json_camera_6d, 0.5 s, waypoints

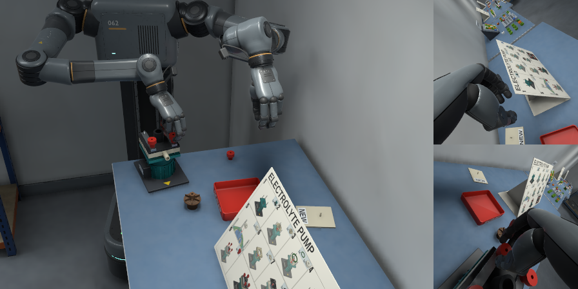R -134 -36 1580, -2 81 59, 60 47 -64, 24, tips 16 27 124, 25 66 125, 6 68 125, -14 43 56. L 116 -65 1308, -2 81 58, -34 -55 76, 24, tips 17 -26 124, 25 -67 124, 6 -67 124, -13 -41 66. Base. Camera 1066, 2 -82 -58
{"right": {"position": [-0.134, -0.036, 1.580], "rotation": [0.797, -0.343, 0.497, 0.604, 0.474, -0.640], "gripper": 0.024, "thumb": [0.016, 0.027, 0.124], "index": [0.025, 0.066, 0.125], "middle": [0.006, 0.068, 0.125], "ring": [-0.014, 0.043, 0.056]}, "left": {"position": [0.116, -0.065, 1.308], "rotation": [-0.940, 0.187, -0.286, -0.342, -0.553, 0.760], "gripper": 0.024, "thumb": [0.017, -0.026, 0.124], "index": [0.025, -0.067, 0.124], "middle": [0.006, -0.067, 0.124], "ring": [-0.013, -0.041, 0.066]}, "base": [0.000, 0.000, 0.000]}

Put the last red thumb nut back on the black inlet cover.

{"right": {"position": [-0.120, -0.059, 1.572], "rotation": [0.767, -0.364, 0.528, 0.641, 0.461, -0.614], "gripper": 0.040, "thumb": [0.016, 0.018, 0.124], "index": [0.026, 0.075, 0.125], "middle": [0.006, 0.075, 0.125], "ring": [-0.013, 0.040, 0.065]}, "left": {"position": [0.115, -0.065, 1.308], "rotation": [-0.940, 0.187, -0.286, -0.342, -0.553, 0.760], "gripper": 0.024, "thumb": [0.017, -0.026, 0.124], "index": [0.026, -0.067, 0.124], "middle": [0.006, -0.067, 0.124], "ring": [-0.013, -0.041, 0.066]}, "base": [0.000, 0.000, 0.000]}
